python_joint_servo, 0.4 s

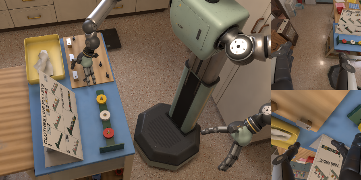R joints 29 57 -45 102 -57 -42 -1, 552 -344 118, 42 -4 -91, -23 96 -15, 88, tips 0 -55 145, 23 103 129, 0 51 146, -23 102 129. L joints 49 139 -61 138 -18 13 -173, 392 474 467, 72 -15 -68, -27 -96 -8, 126, tips 0 76 145, 23 -74 147, 0 -74 147, -23 -74 147. Torso joints 943. Base. Camera 912 602 1431, -36 -43 -83, -82 56 7
right.servo_j([0.508, 0.991, -0.785, 1.773, -1.003, -0.737, -0.015])
right.gripper.move(0.088)
right.move_thumb(0.000, -0.055, 0.145)
right.move_index(0.023, 0.103, 0.129)
right.move_middle(0.000, 0.051, 0.146)
right.move_ring(-0.023, 0.102, 0.129)
left.servo_j([0.862, 2.419, -1.065, 2.400, -0.318, 0.235, -3.012])
left.gripper.move(0.126)
left.move_thumb(0.000, 0.076, 0.145)
left.move_index(0.023, -0.074, 0.147)
left.move_middle(0.000, -0.074, 0.147)
left.move_ring(-0.023, -0.074, 0.147)
torso.move(0.943)
base.move(0.000, 0.000, 0.000)

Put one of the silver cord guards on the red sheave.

right.servo_j([0.642, 0.998, -0.897, 1.689, -1.081, -0.694, -0.561])
right.gripper.move(0.094)
right.move_thumb(0.000, -0.057, 0.145)
right.move_middle(0.000, 0.056, 0.147)
